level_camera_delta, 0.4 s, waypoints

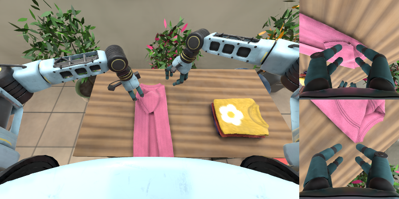R 123 481 398, -25 97 -2, -71 -17 69, 32, tips 19 -24 131, 19 24 131, -19 24 132, -19 -24 132. L -63 488 313, 22 98 1, -41 8 91, 32, tips 19 24 131, 19 -24 131, -19 -24 131, -19 24 131. Base. Head 0 60. Camera 568, 0 87 49, 100 0 0

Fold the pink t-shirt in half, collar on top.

R461519500485557504499i500500500m500500500r500500500 L516513561508532493501t500500500i500500500m500500500r500500500 B500500500 E500500
